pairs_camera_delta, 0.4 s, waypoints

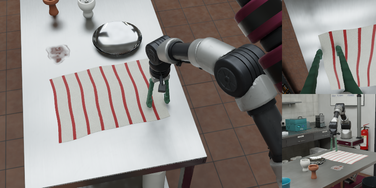R 62 25 1416, 0 63 78, -96 22 -18, 50. Camera 2044, 0 -63 -78

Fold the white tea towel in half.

position x=-1 y=+7 z=+8 rotation rx=+0.0 ry=+0.0 rz=+0.0
